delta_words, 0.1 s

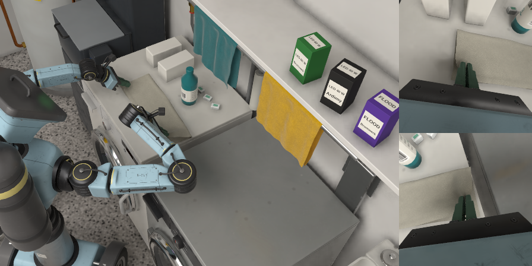R -91 1365 1128, 54 79 28, 47 -1 -88, 4. L -274 1392 1431, 66 68 33, 45 0 -89, 3. Camera 1422, 3 77 64, 100 -3 0

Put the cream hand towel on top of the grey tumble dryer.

R right 0 open 2 L right 2 up 20 open 1
